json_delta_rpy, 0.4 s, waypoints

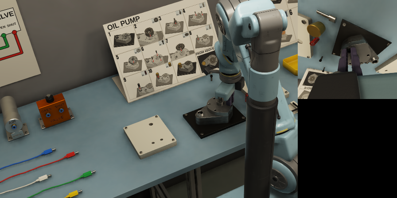R 422 -60 74, -1 0 -100, -57 82 0, 8. Camera -518 540 972, 75 -25 -61, -40 -91 -12

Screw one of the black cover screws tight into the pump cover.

{"arm": {"position": {"x": -0.1, "y": -1.7, "z": 0.0}, "rotation": {"roll": 0.0, "pitch": -0.2, "yaw": -24.7}, "grip": 0.00}}
